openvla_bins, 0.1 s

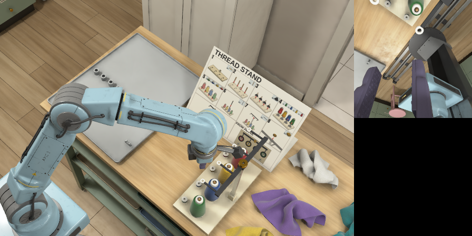R 71 130 1224, -1 54 84, 12 84 -54, 40. Base. Camera 1464, 2 -54 -84

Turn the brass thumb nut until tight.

done
